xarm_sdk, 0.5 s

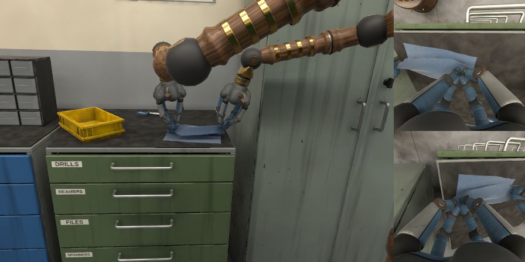R 563 457 1015, 13 29 -95, 69 66 30, 3, tips 0 -10 180, 12 -2 181, -1 13 181, -12 4 180. L 563 662 1015, 6 -14 -99, -70 70 -14, 3, tips 0 12 180, 7 0 183, -2 -11 180, -13 -2 181. Camera -518 647 1344, 95 -7 -31, -6 -100 3
right.set_servo_cartesian([563.0, 456.6, 1014.6, 162.5, -6.7, 135.8])
right.set_gripper_position(12)
right.move_thumb(0.0, -9.6, 179.8)
right.move_index(12.2, -1.9, 181.2)
right.move_middle(-1.0, 12.7, 181.5)
right.move_ring(-11.8, 3.6, 180.4)
left.set_servo_cartesian([563.1, 661.9, 1015.2, -171.9, -3.3, -135.3])
left.set_gripper_position(12)
left.move_thumb(0.0, 11.9, 180.5)
left.move_index(7.1, 0.1, 182.6)
left.move_middle(-1.5, -10.5, 180.2)
left.move_ring(-13.0, -2.1, 180.8)

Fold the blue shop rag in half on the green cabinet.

right.set_servo_cartesian([555.1, 456.5, 1008.7, 163.6, -8.4, 136.0])
right.set_gripper_position(0)
right.move_thumb(0.0, -2.6, 175.8)
right.move_index(-0.8, 0.1, 174.2)
right.move_middle(0.0, -0.3, 174.5)
right.move_ring(-0.9, -0.4, 174.4)
left.set_servo_cartesian([555.7, 663.0, 1010.2, -172.9, -4.0, -135.3])
left.set_gripper_position(0)
left.move_thumb(0.0, -2.3, 172.6)
left.move_index(-14.4, 0.2, 170.7)
left.move_middle(0.4, 8.0, 168.8)
left.move_ring(6.7, 0.4, 169.7)
